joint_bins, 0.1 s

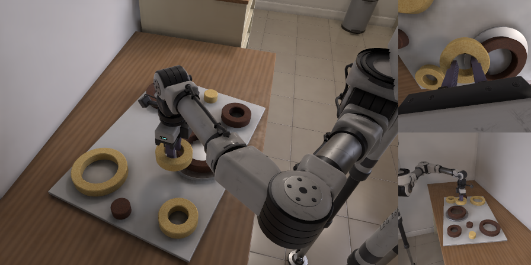R joints -75 95 89 118 -95 -89 -43, 655 117 99, 0 0 -100, 0 -100 0, 29. Torso joints 654. Base. Camera 432 614 732, 21 -66 -72, -94 -33 3

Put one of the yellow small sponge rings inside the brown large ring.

131 128 129 139 129 129 114 80 129 128 128 128
